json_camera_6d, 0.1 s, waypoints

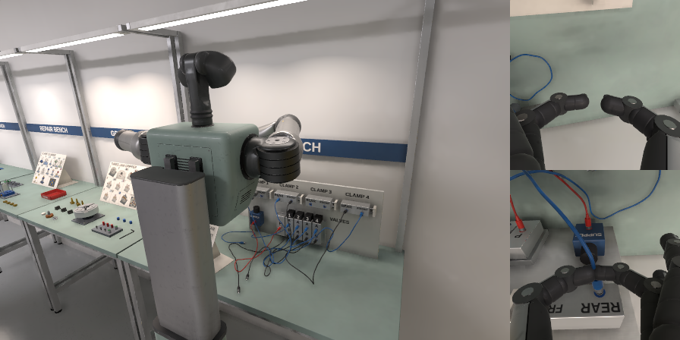R -35 145 1402, 17 84 51, -90 -9 44, 0, tips 0 -8 128, 23 78 145, 0 4 130, -23 78 145. L -311 156 1503, 10 93 35, -66 -20 72, 11, tips 0 15 129, 23 -103 129, 0 -14 130, -23 -103 129. Base. Camera 793, -5 -95 -31
{"right": {"position": [-0.035, 0.145, 1.402], "rotation": [-0.414, 0.529, -0.741, -0.895, -0.088, 0.437], "gripper": 0.000, "thumb": [0.000, -0.008, 0.128], "index": [0.023, 0.078, 0.145], "middle": [0.000, 0.004, 0.130], "ring": [-0.023, 0.078, 0.145]}, "left": {"position": [-0.311, 0.156, 1.503], "rotation": [-0.740, 0.304, -0.600, -0.665, -0.196, 0.721], "gripper": 0.011, "thumb": [0.000, 0.015, 0.129], "index": [0.023, -0.103, 0.129], "middle": [0.000, -0.014, 0.130], "ring": [-0.023, -0.103, 0.129]}, "base": [0.000, 0.000, 0.000]}

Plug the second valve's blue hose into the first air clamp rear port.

{"right": {"position": [-0.034, 0.142, 1.404], "rotation": [-0.415, 0.530, -0.740, -0.895, -0.089, 0.438], "gripper": 0.000, "thumb": [0.000, 0.002, 0.122], "index": [0.023, 0.078, 0.146], "middle": [0.000, -0.013, 0.118], "ring": [-0.023, 0.077, 0.145]}, "left": {"position": [-0.311, 0.157, 1.503], "rotation": [-0.738, 0.307, -0.601, -0.666, -0.190, 0.721], "gripper": 0.011, "thumb": [0.000, 0.015, 0.129], "index": [0.023, -0.103, 0.129], "middle": [0.000, -0.014, 0.131], "ring": [-0.023, -0.103, 0.129]}, "base": [0.000, 0.000, 0.001]}
